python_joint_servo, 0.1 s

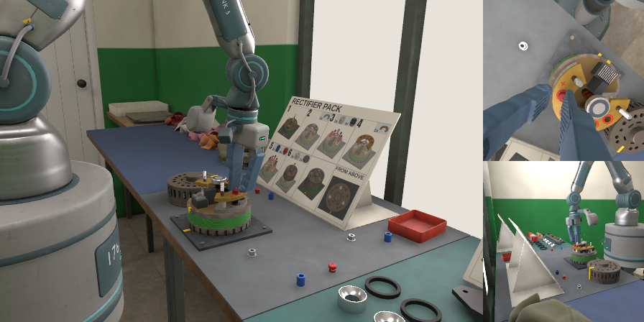R joints -21 30 128 15 26 -33, 403 172 116, -8 9 -99, -65 75 12, 20. Torso joints 255. Camera 328 -631 399, 10 96 -27, 99 -11 0
arm.servo_j([-0.367, 0.518, 2.226, 0.255, 0.450, -0.579])
arm.gripper.move(0.020)
torso.move(0.255)

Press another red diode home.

arm.servo_j([-0.369, 0.512, 2.229, 0.253, 0.451, -0.575])
